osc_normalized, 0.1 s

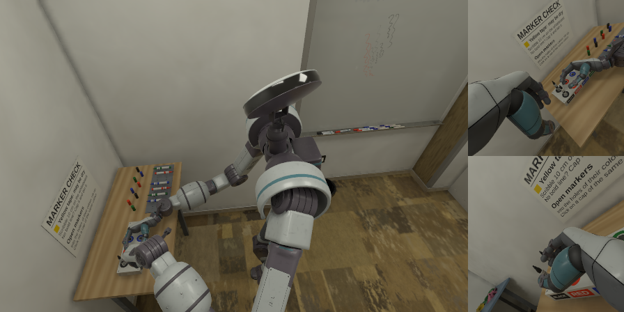R 699 82 906, 1 99 -14, 100 -1 2, 30, tips 21 33 153, 34 84 155, 9 84 154. L 581 228 1045, 0 0 -100, -94 34 0, 40, tips 21 -28 153, 34 -88 154, 9 -88 154. Base. Camera 189 689 2056, -1 -72 -69, -100 6 -5

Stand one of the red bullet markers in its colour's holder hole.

[-0.013, -0.101, 0.027, -0.064, -0.066, 0.069, 0.49, 0.000, 0.000, 0.000, 0.000, 0.000, 0.000, 0.000, 0.000, 0.000, 0.000, 0.000, 0.000, 0.000, 0.000, 0.000, 0.33, 0.000, 0.000, 0.000, 0.000, 0.000, 0.000, 0.000, 0.000, 0.000, 0.000, 0.000, 0.000]
